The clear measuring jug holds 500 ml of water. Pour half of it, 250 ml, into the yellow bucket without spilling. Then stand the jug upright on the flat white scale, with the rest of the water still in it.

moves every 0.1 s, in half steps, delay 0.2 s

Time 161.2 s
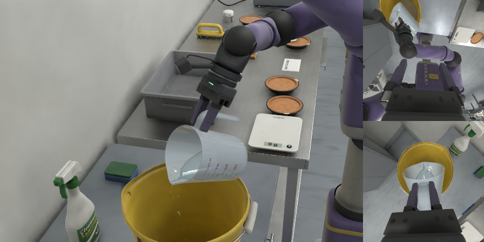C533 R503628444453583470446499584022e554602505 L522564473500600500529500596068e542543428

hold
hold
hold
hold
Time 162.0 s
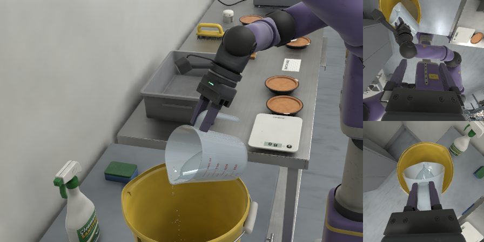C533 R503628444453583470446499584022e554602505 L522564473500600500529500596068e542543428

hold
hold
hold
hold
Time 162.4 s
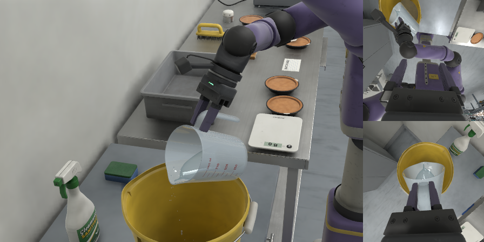C533 R503628444453583470446499584022e554602505 L522564473500600500529500596068e542543428

hold
hold
hold
hold
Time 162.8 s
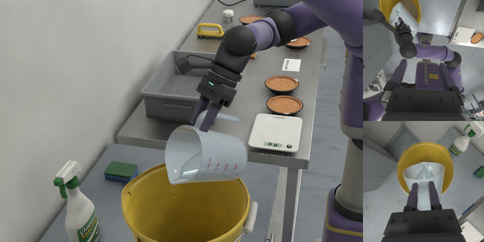C533 R503628444453583470446499584022e554602505 L522564473500600500529500596068e542543428

hold
hold
hold
hold
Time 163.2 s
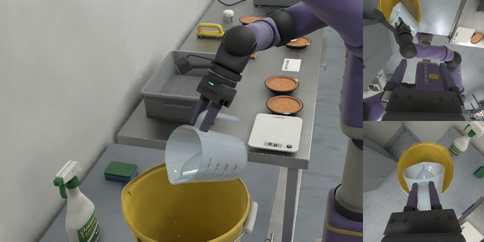C533 R503628444453583470446499584022e554602505 L522564473500600500529500596068e542543428

hold
hold
hold
hold
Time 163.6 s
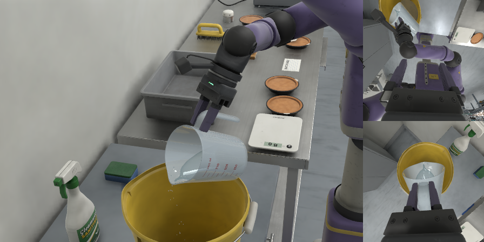C533 R503628444453583470446499584022e554602505 L522564473500600500529500596068e542543428

hold
hold
hold
hold
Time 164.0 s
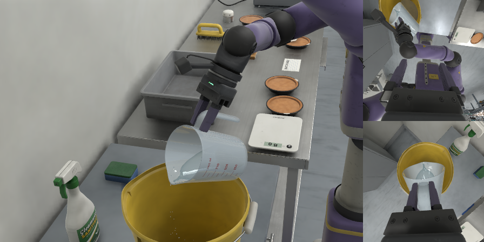C533 R503628444453583470446499584022e554602505 L522564473500600500529500596068e542543428

hold
hold
hold
hold
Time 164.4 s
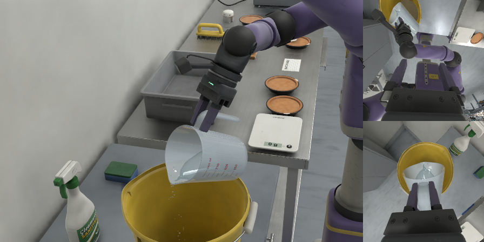C533 R503628444453583470446499584022e554602505 L522564473500600500529500596068e542543428

hold
hold
hold
hold
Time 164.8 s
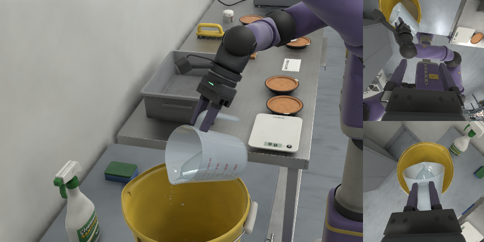C533 R503628444453583470446499584022e554602505 L522564473500600500529500596068e542543428

hold
hold
hold
hold
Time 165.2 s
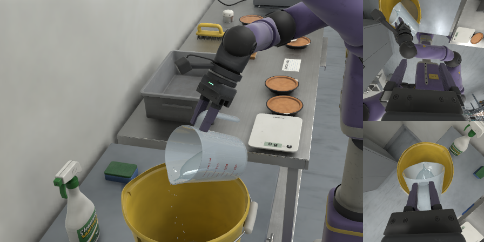C533 R503628444453583470446499584022e554602505 L522564473500600500529500596068e542543428

hold
hold
hold
hold
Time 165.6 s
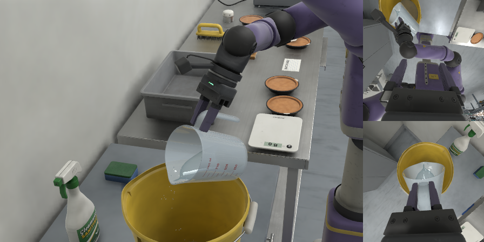C533 R503628444453583470446499584022e554602505 L522564473500600500529500596068e542543428

hold
hold
hold
hold
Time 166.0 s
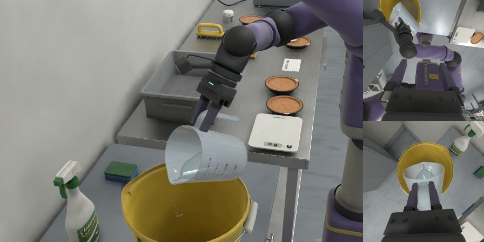C533 R503628444453583470446499584022e554602505 L522564473500600500529500596068e542543428

hold
hold
hold
hold
